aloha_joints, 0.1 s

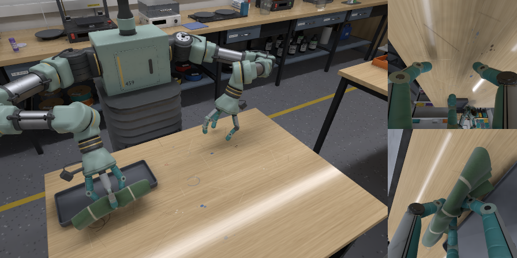R joints 95 55 -97 124 -149 85 48, 542 -237 60, 58 5 -81, -81 -5 -59, 28, tips 0 -21 147, 19 12 146, -19 13 147. L joints 67 60 -60 128 -115 97 70, 392 191 44, 4 -42 -91, 83 52 -20, 89, tips 0 53 146, 46 -26 147, -45 -26 146. Torso joints 285. Base. Camera 1013 -231 628, -70 37 -61, 47 88 0
[1.168, 1.044, -1.051, 2.229, -2.001, 1.697, 1.213, 0.63, 0.000, 0.053, 0.146, 0.046, -0.026, 0.147, -0.045, -0.026, 0.146, 1.651, 0.956, -1.700, 2.172, -2.594, 1.483, 0.841, 0.20, 0.000, -0.021, 0.147, 0.019, 0.012, 0.146, -0.019, 0.013, 0.147, 0.285, 0.000, 0.000, 0.000]

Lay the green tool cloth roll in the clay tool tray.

[1.173, 1.044, -1.049, 2.229, -1.997, 1.702, 1.213, 0.63, 0.000, 0.052, 0.146, 0.046, -0.027, 0.146, -0.046, -0.027, 0.146, 1.653, 0.968, -1.714, 2.207, -2.614, 1.488, 0.865, 0.18, 0.000, -0.019, 0.146, 0.019, 0.011, 0.146, -0.019, 0.011, 0.146, 0.283, 0.000, 0.000, 0.000]
